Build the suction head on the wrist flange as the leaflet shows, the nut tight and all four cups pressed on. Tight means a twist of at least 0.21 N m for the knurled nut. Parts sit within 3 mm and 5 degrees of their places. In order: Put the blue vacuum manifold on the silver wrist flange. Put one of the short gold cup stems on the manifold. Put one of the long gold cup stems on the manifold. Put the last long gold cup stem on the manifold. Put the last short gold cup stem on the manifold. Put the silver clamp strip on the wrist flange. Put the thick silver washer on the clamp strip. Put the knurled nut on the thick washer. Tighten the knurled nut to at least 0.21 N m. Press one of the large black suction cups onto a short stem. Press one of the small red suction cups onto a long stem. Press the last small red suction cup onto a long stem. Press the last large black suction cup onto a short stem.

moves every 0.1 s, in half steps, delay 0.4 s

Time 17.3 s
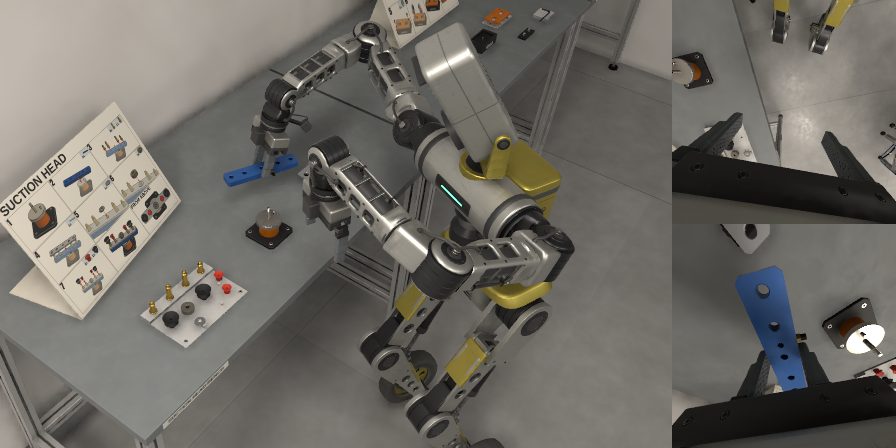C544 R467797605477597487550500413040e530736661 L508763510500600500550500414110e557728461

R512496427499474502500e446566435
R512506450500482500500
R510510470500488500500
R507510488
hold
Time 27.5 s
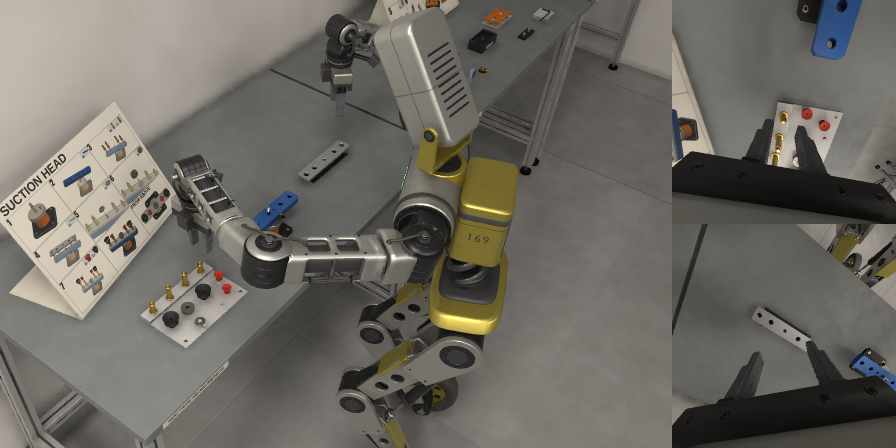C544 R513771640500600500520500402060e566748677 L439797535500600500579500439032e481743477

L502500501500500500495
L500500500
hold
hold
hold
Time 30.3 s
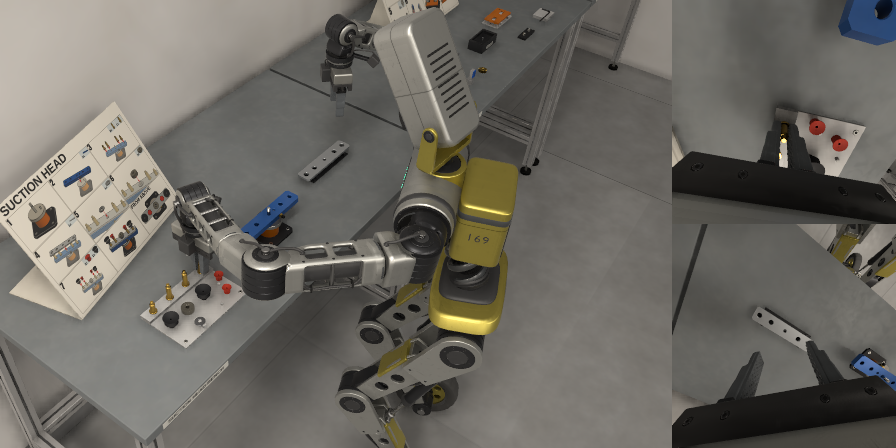C544 R513771640500600500520500402060e566748677 L438813533499600500582500443011e481750475

L565468578e495474541
L565476578
L565478578
L569478578
L572476581
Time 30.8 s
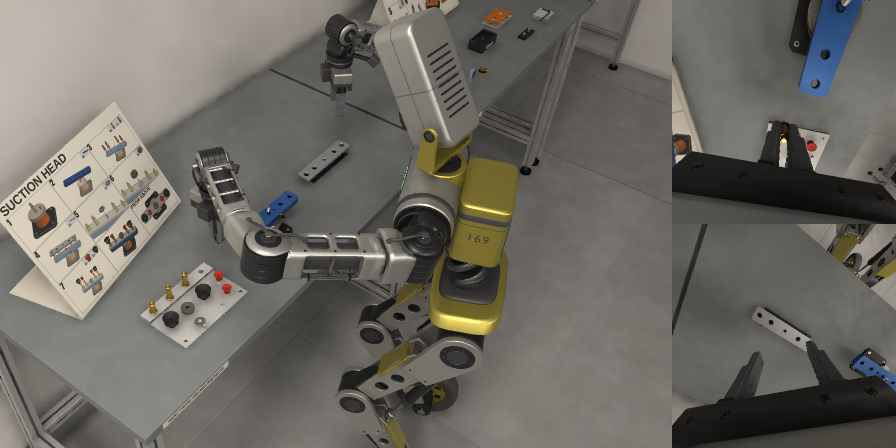C544 R513771640500600500520500402060e566748677 L450797546500600500582500443011e481743479

L574476582
L575478580e508478570
L573484579e511478573
L570494577e513488574
L555516563e510504560
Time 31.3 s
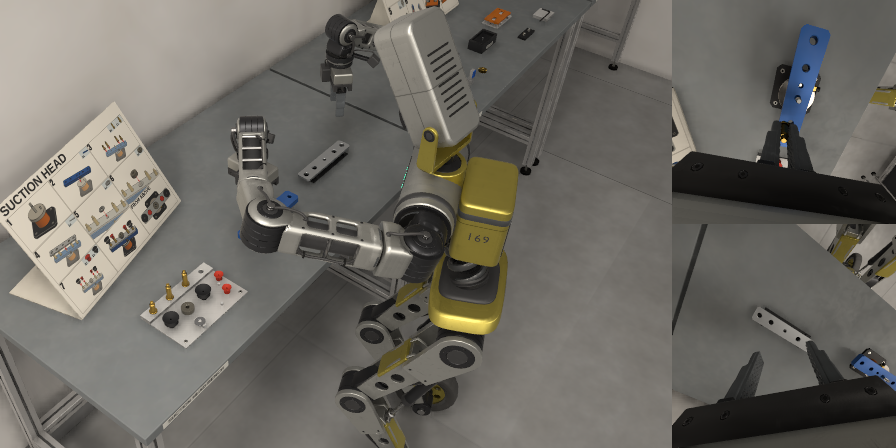C544 R513771640500600500520500402060e566748677 L469791567500600500583500443011e480738494

L536534542e506514542
L517540520
L504534508
L499522502
L497510500
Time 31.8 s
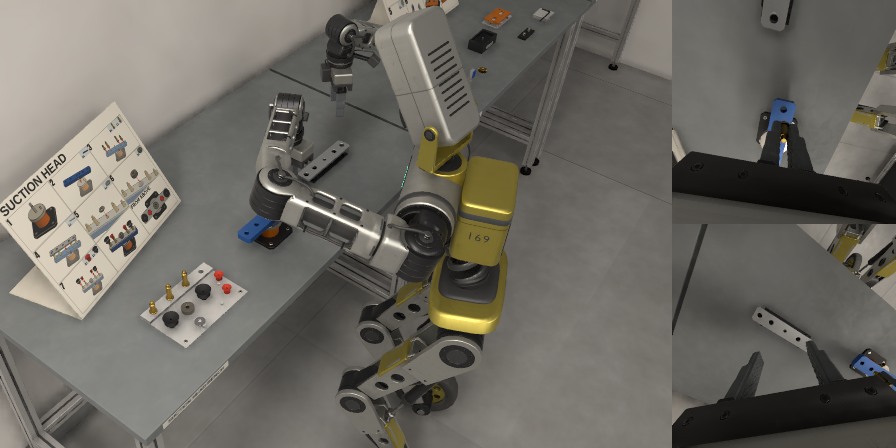C544 R514771640500600500520500402060e566748677 L486791586500600500582500443011e483735513

L498504499
hold
hold
hold
L498498499
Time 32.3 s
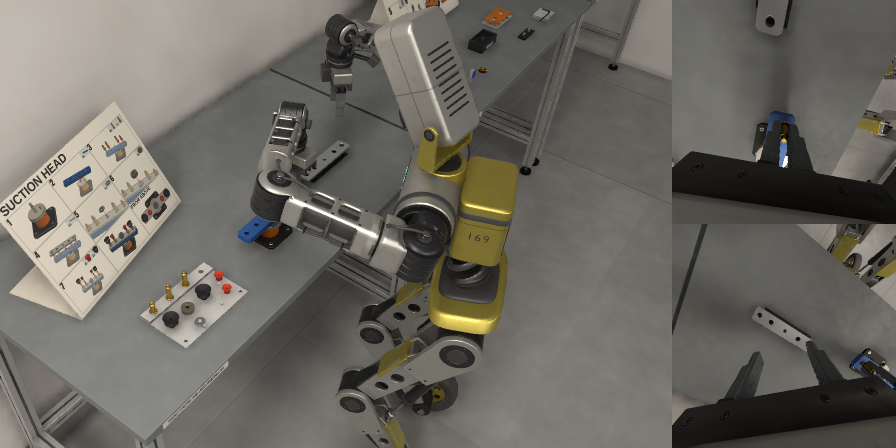C544 R513771640500600500520500402060e566748677 L487797588500600500582500443011e482738516

L496498499
hold
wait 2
L497500500
L496500499
L496504499
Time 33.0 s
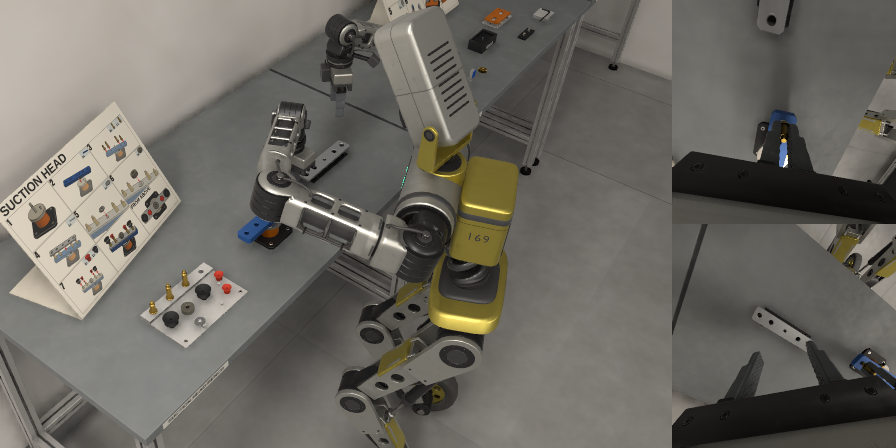C544 R513771640500600500520500402060e566748677 L487797588500600500582500443011e482738516

L498508499
L498510499
L498510499
L498510499
L498510499
hold
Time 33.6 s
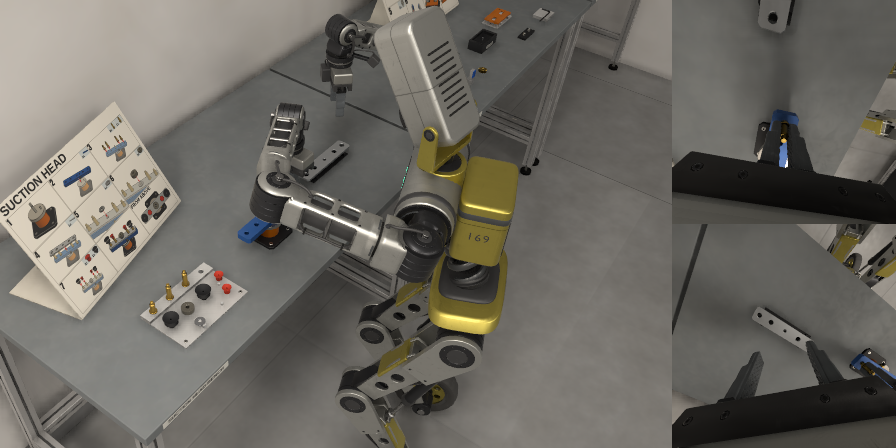C544 R513771640500600500520500402060e566748677 L486798587500600500582500443011e482739516

L498504499
hold
hold
hold
L498500499500500500515
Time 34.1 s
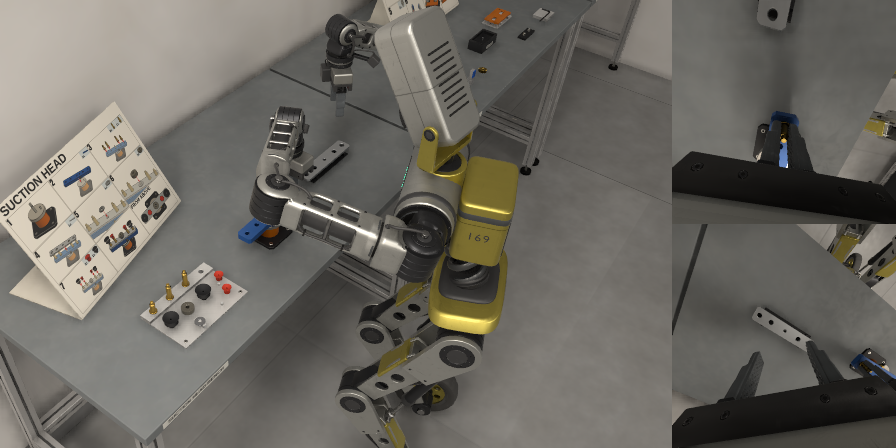C544 R514771640500600500520500402060e566748677 L486800587500600500582500443011e482740515

hold
hold
hold
L502484501
L503456500
L489438484
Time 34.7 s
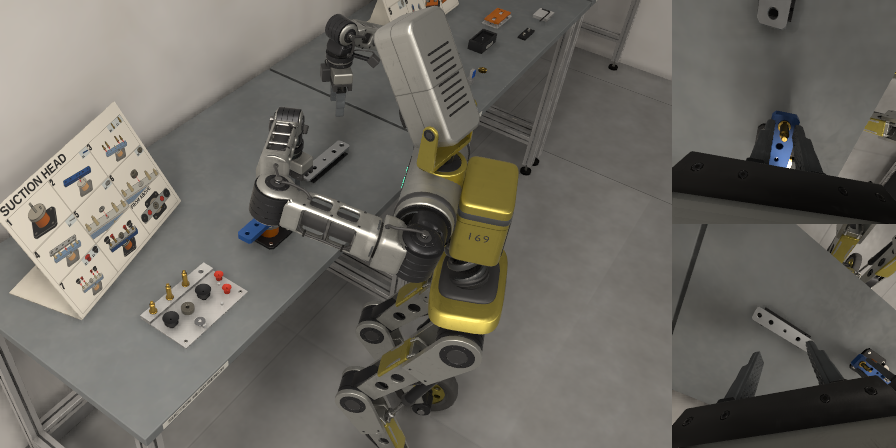C544 R513771639500600500520500402060e566748677 L486800587500600500582500443026e482740515

L465440459
L443458436500500500504e494480438
L434484424e491492428
L432504420e491506428
L431512422e494514434
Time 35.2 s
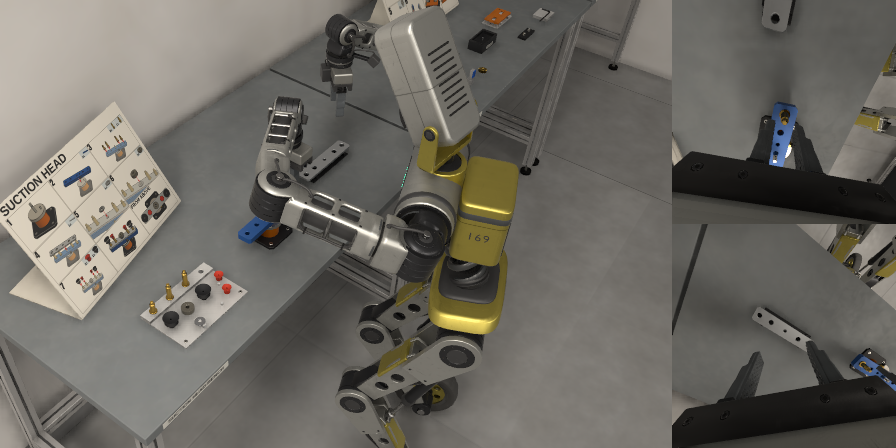C544 R514771640500600500520500402060e566748677 L484791585500600500582500443026e482737514

L433516423e498516439
L433516423e501514441
L434514421500500500503
L435516422
L435516422498500499497
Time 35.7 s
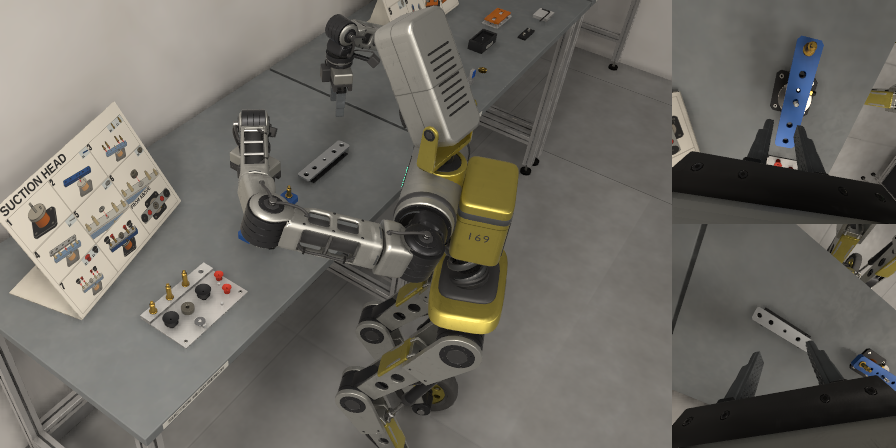C544 R514771640500600500520500402060e567748677 L466789565500600500582500443030e480736495

L437516421
L438516419499500502500
L433518418e508508466
L439520425
L449518438
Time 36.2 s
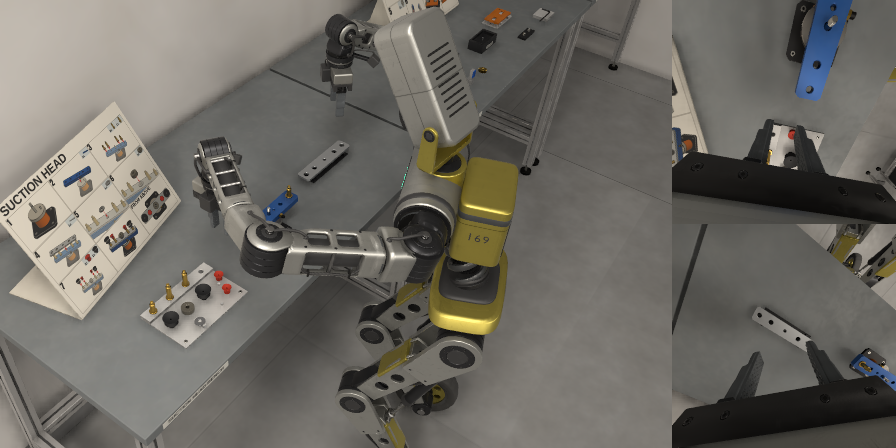C544 R513771640500600500520500402060e566748677 L450793546501600500582500443029e481741481

L465520457500502500500
L479520477
L492518491
hold
L500502500
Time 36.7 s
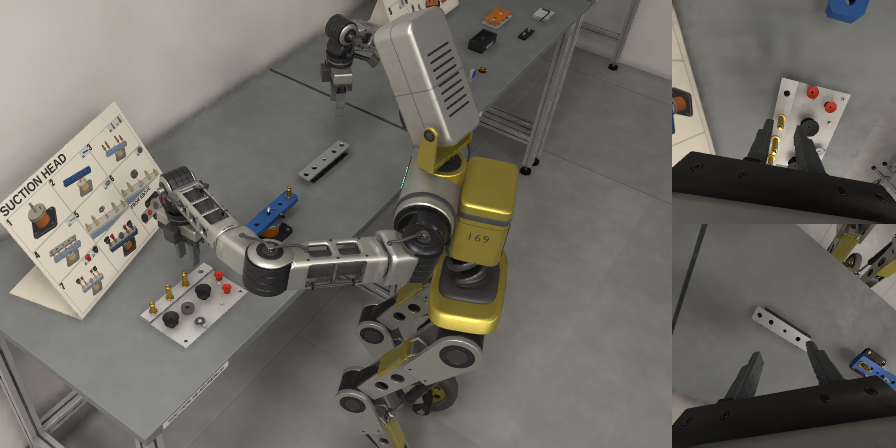C544 R513771639500600500520500402060e566748677 L434798526500600500582500443030e482744473

hold
hold
L500512503
L500526503
L499540504
L498544503
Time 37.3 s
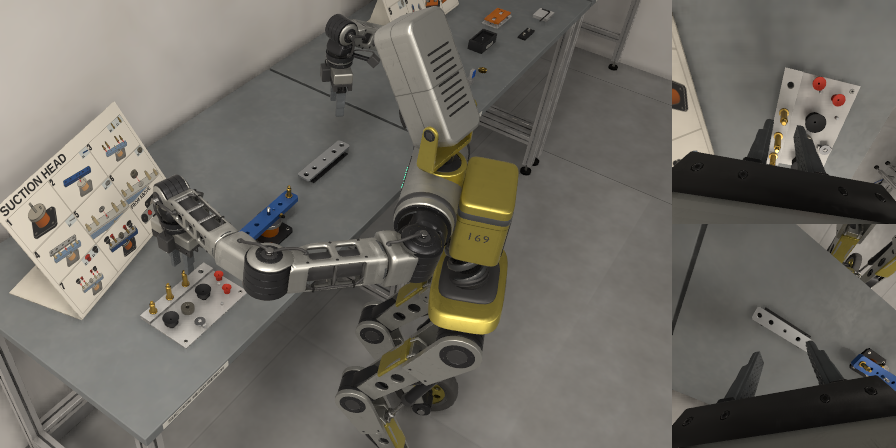C544 R514771640500600500520500402060e566748677 L431801523500600500582500443030e482746472

L499540502
L500530500
L502520501
L500512500
L500504500
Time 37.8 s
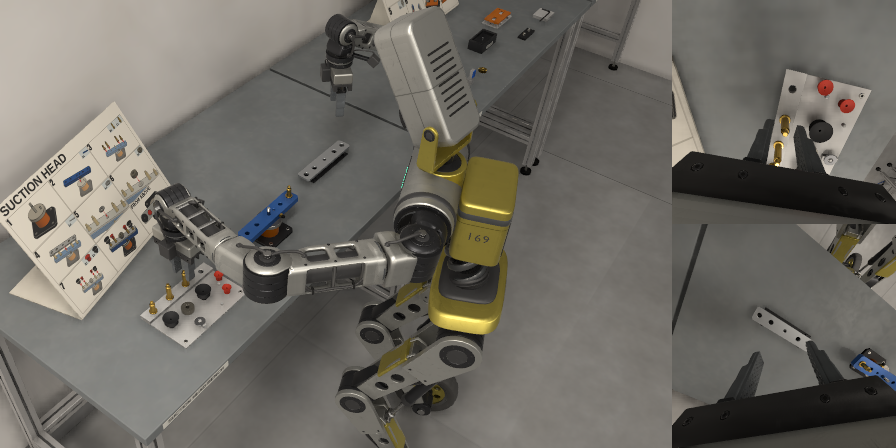C544 R513771640500600500520500402060e566748677 L431808523500600500582500442030e482749473

hold
L500500500500500500471
hold
hold
hold
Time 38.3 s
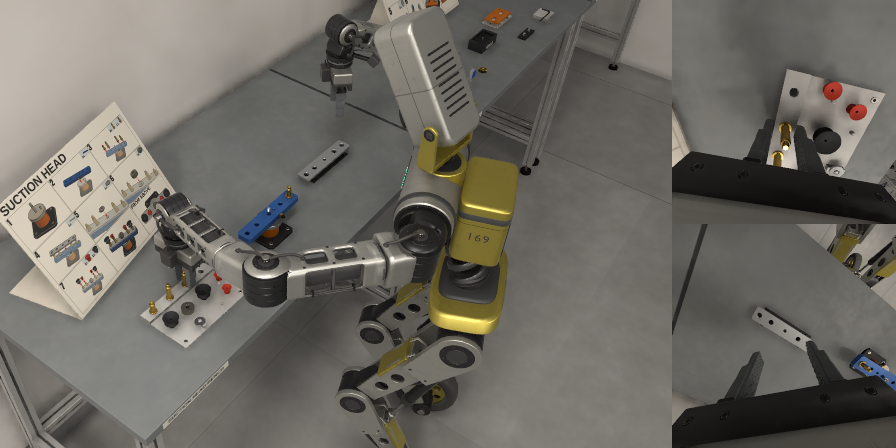C544 R513771640500600500520500402060e566748677 L431813523500600500582500442030e481752473

hold
hold
L499468504e502478501
L504438511
L523424529
L544430545
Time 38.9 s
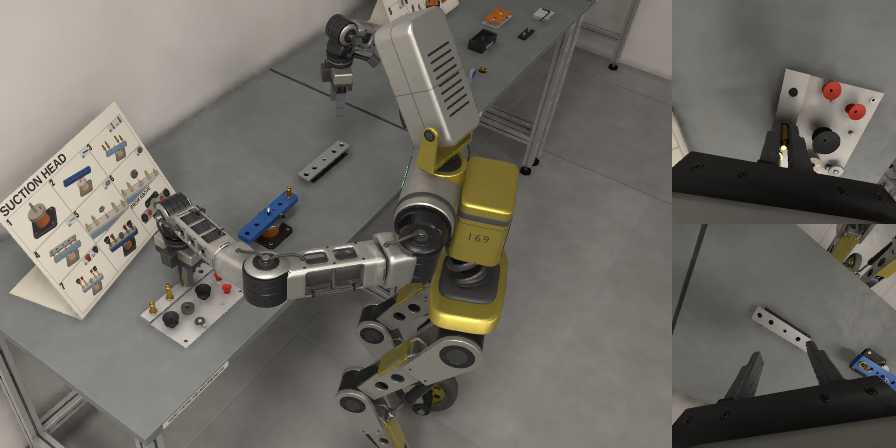C544 R514771639500600500520500402060e566748677 L431813523501600500582499443011e481752473

L561448562
L569468576
L569482581e493480532
L566488579
L568490580
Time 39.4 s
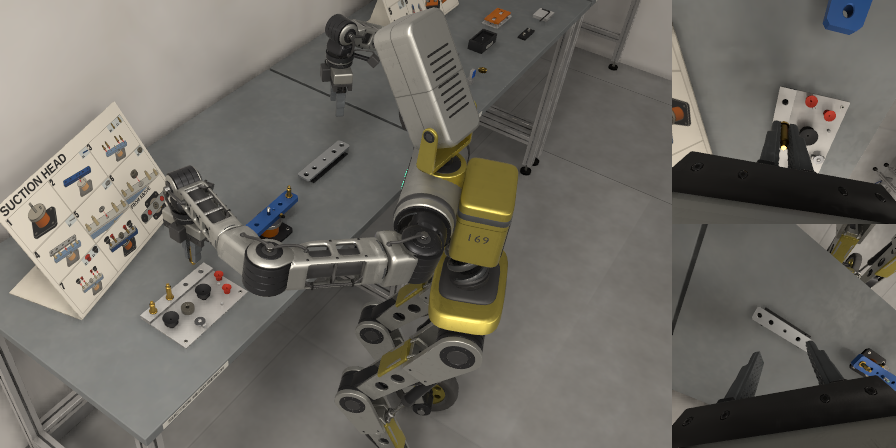C544 R514771640500600500520500402060e566749677 L436800529500600500582500443011e482745473

L571490585
L571488585
L573486583e498482563
L574488582e503480567
L572492581
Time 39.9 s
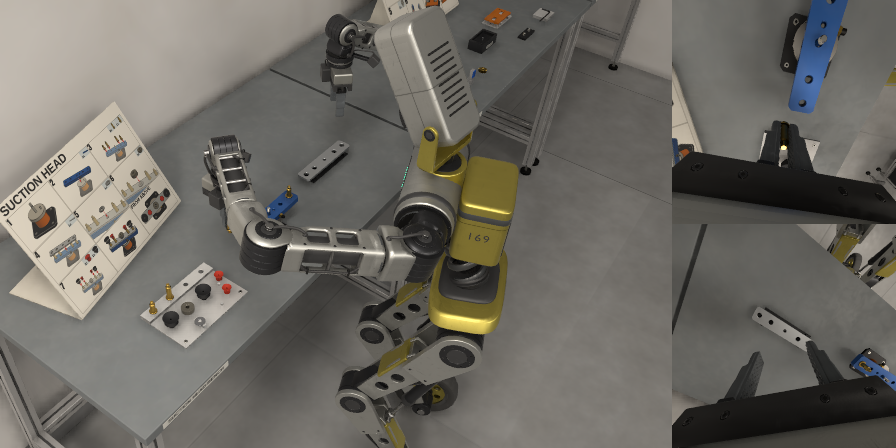C544 R513771639500600500520500402060e566748677 L456794552500600500582500443011e480740483

L561504572
L546514556
L526526532
L509528512
L500522503
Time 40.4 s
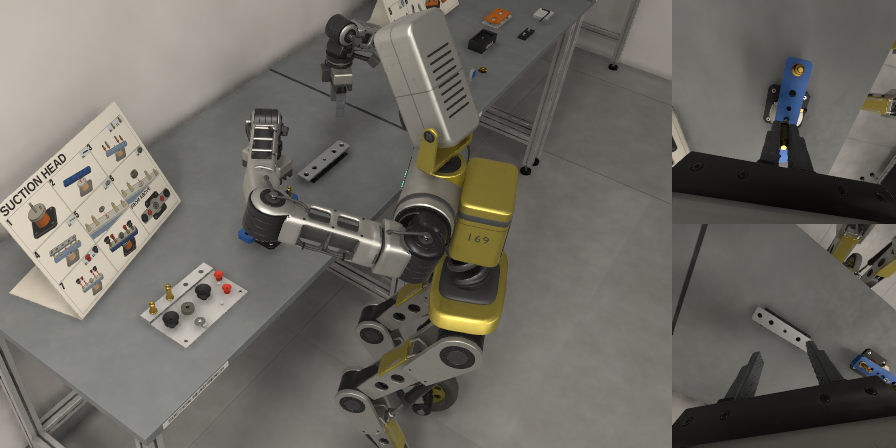C544 R514771640500600500520500402060e566748677 L474791572500600500582500442011e480737500

L500510500
L500502500
hold
hold
L500500500
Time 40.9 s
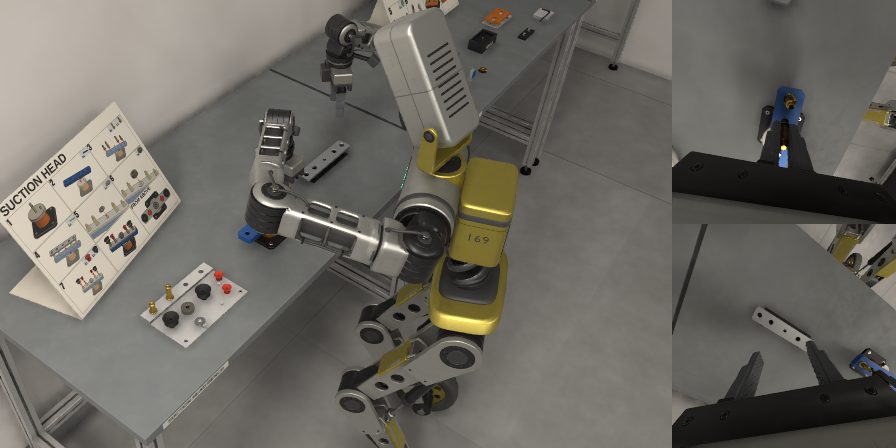C544 R513771639500600500520500402060e566748677 L481797580500600500582500443011e480739508

L500502500
L501506498
L501508498
L500508500
L502508501
L502510501
L500510500
L500506500
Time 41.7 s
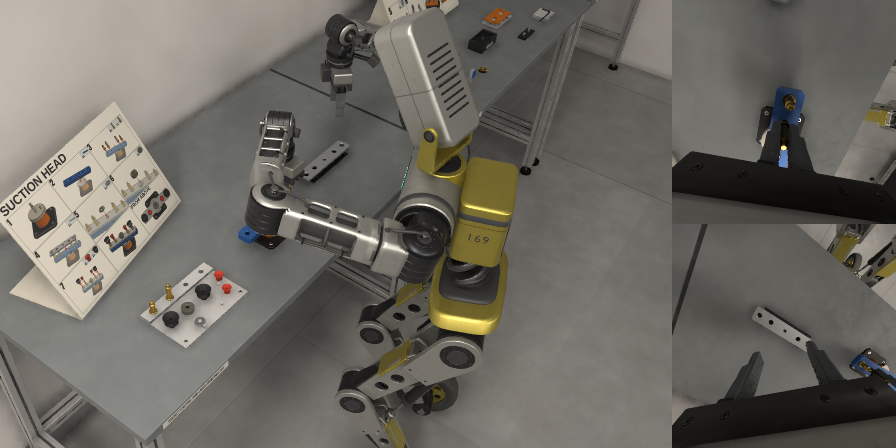C544 R513771640500600500520500402060e566748677 L481798580500600500582500442011e480740508

L500504500
hold
hold
L500500500500500500515
hold
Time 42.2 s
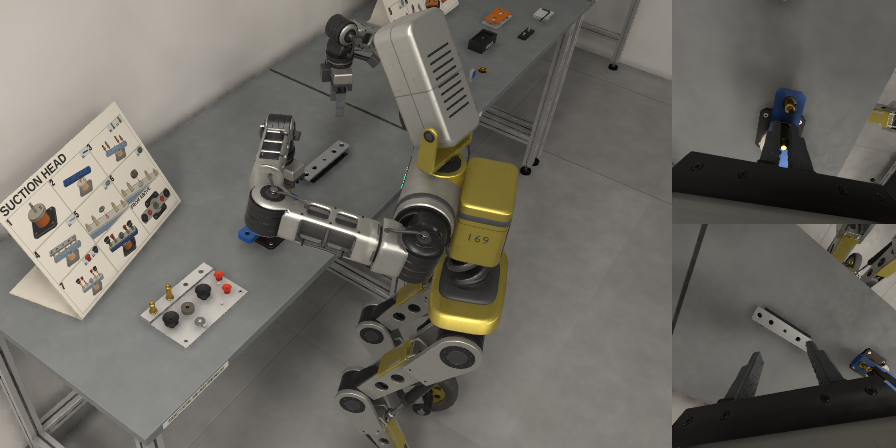C544 R513771640500600500520500402060e566748677 L481800580500600500582500442011e480741508

hold
hold
L500496500
L503468500
L501436496
